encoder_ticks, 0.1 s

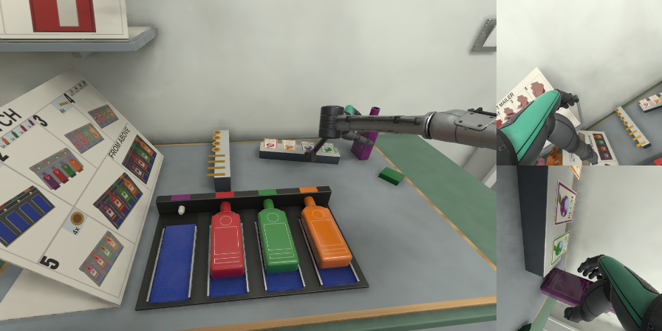R joints 108 30 -126 62 38 -65 32, 720 -402 84, 5 -89 -46, 100 6 -1, 74, tips 15 2 124, 21 91 126, 4 92 126, -12 91 121, -27 93 108. L joints 140 24 -84 71 83 -91 47, 560 80 482, 22 0 -98, -98 0 -22, 96, tips 15 12 123, 21 -106 124, 4 -106 125, -13 -107 122, -28 -104 102. Torso joints 226. Base. Head -6 29. Camera 155 -9 421, 79 -9 -60, -10 -99 1
3279,2393,618,2759,2480,1305,2412,74,15,2,124,21,91,126,4,92,126,-12,91,121,-27,93,108,3645,2323,1096,2860,2987,1015,2578,96,15,12,123,21,-106,124,4,-106,125,-13,-107,122,-28,-104,102,226,0,0,2048,1982,2375

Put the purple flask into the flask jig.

3276,2397,618,2757,2476,1311,2413,74,15,2,124,21,91,126,4,92,126,-12,92,121,-27,93,108,3645,2324,1096,2861,2987,1015,2578,96,15,12,123,21,-106,124,4,-106,125,-13,-107,122,-28,-104,102,226,0,0,2048,1982,2375
